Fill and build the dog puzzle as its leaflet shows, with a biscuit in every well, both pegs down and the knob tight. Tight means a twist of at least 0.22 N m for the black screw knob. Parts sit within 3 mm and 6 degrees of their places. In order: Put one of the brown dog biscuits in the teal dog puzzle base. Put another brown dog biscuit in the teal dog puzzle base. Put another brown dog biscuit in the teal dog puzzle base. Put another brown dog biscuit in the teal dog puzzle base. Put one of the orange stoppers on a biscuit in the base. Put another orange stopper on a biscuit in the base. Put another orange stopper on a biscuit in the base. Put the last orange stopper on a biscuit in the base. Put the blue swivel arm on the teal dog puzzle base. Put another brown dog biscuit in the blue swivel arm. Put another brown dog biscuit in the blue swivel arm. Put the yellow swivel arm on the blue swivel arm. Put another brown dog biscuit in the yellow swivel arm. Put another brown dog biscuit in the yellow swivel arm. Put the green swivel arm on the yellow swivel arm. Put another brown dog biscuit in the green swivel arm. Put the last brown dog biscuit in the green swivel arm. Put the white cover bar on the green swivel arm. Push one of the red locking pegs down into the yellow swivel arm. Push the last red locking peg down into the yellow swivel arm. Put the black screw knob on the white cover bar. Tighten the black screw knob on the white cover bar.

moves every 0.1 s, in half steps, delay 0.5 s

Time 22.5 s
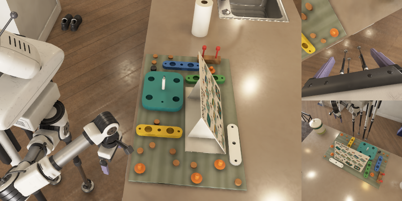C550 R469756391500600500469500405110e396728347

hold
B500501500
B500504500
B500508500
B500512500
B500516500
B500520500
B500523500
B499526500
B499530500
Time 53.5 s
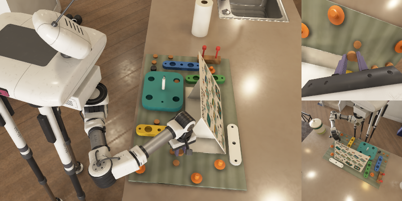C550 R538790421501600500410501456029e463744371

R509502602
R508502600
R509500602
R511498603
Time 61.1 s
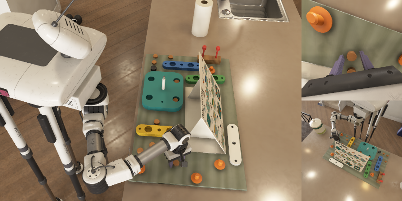C550 R535803413500600500410500456048e456752369

hold
R500500500500500500497
hold
R500500500500500500497
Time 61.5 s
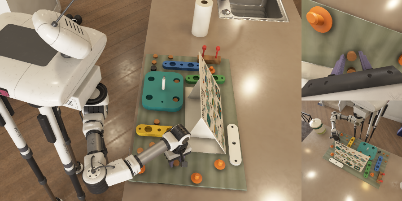C550 R535803413500600500410500456042e456752369

hold
R500500500500500500497
hold
R500500500500500500497
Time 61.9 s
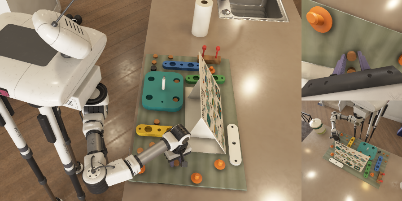C550 R535803413500600500410500456036e456752369

hold
R500500500500500500497
hold
hold
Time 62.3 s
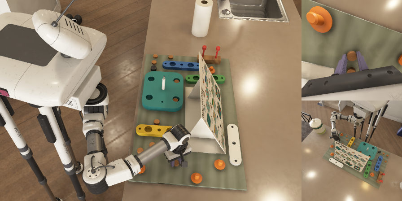C550 R535803413500600500410500456030e456752369

R500476500
R499450502500502500500
R497430514500504500500
R490424531500506500500
R481444558500506500500
R469472581500506500500
R464488594500506500500
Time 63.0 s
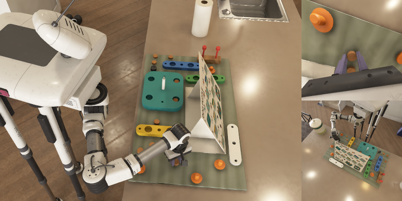C550 R535800413500600500410500456029e457751369

R464492598
R465494597502504501500
R464494594502506501500
R464494594502506501500
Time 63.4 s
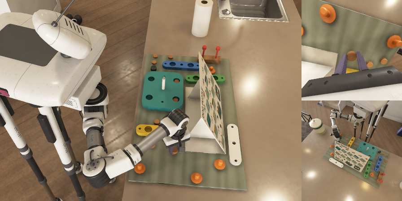C550 R532787423500600500408500460029e458743371

R464494594502504501500
R465494595502504501500
R467494596502506501500e571468542
R467494596500506500500e586490548
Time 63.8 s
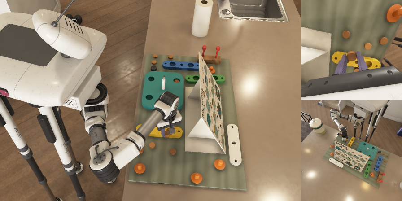C550 R524785444500600500407500464029e465737373

R467494596500504500500e591498555
R469498597502504501500e598506568
R473500599502506501500e597500578
R482504602502506501500e597510590
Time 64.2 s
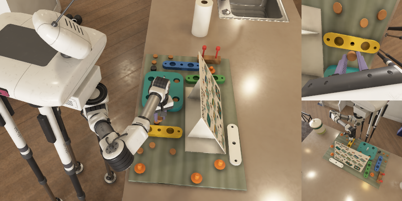C550 R516783464500600500406500467029e477729380

R491506602501504498500e583502599
R498506601501504498500e568492602
R501504600502506501500e566510605
R500506602502506501500e559514606
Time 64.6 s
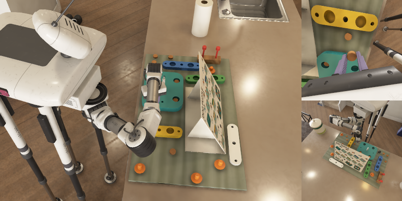C550 R509782485500600500404500471029e497728393

R502510603500504500500e542500608
R502508603501504498500e530490606
R499506599501504498500
R500508590503504499500e519506592
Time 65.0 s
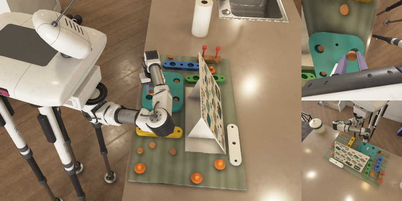C550 R507783507500600500403500475029e515727415

R502512578503504499500e521534577
R502524547e516540547
R503532515
R504522502
